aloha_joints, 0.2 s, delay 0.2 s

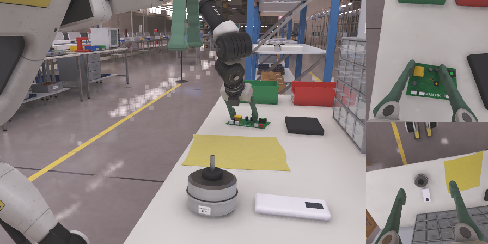R joints 168 0 -117 97 -57 43 -172, 512 -13 1103, 0 0 -100, 0 100 0, 124. L joints -46 146 37 93 -73 -23 47, 596 564 824, 17 65 -74, 97 -25 0, 68. Torso joints 389. Camera 650 -627 1122, -22 94 -27, 97 23 -1
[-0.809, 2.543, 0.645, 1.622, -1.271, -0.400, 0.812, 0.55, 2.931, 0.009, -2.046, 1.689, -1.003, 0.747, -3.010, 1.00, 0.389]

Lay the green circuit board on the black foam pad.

[-0.763, 2.521, 0.678, 1.645, -1.324, -0.385, 0.794, 0.44, 2.926, 0.011, -2.047, 1.693, -1.001, 0.742, -3.008, 1.00, 0.391]
